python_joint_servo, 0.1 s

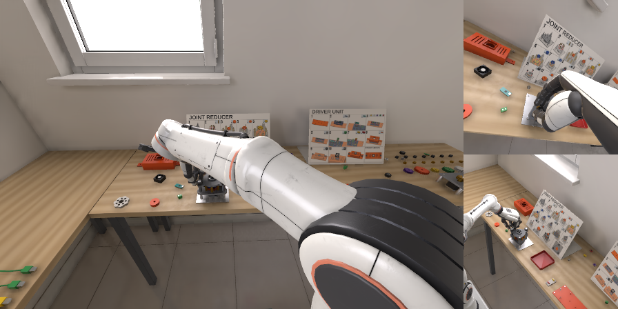R joints -38 1 104 -53 66 53, 555 271 116, 1 3 -100, 96 -29 0, 14, tips 24 54 174, 33 84 177, 15 94 181, -14 57 86, -30 57 79. Torso joints 280. Base. Camera 31 156 585, 83 -4 -56, -5 -100 0
arm.servo_j([-0.662, 0.017, 1.807, -0.923, 1.146, 0.919])
arm.gripper.move(0.014)
arm.move_thumb(0.024, 0.054, 0.174)
arm.move_index(0.033, 0.084, 0.177)
arm.move_middle(0.015, 0.094, 0.181)
arm.move_ring(-0.014, 0.057, 0.086)
arm.move_little(-0.030, 0.057, 0.079)
torso.move(0.280)
base.move(0.000, 0.000, 0.000)

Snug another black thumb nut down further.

arm.servo_j([-0.581, -0.052, 1.880, -0.717, 0.935, 0.578])
arm.gripper.move(0.038)
arm.move_thumb(0.021, 0.033, 0.177)
arm.move_index(0.034, 0.093, 0.178)
arm.move_middle(0.010, 0.094, 0.176)
arm.move_ring(-0.014, 0.057, 0.090)
arm.move_little(-0.030, 0.056, 0.085)
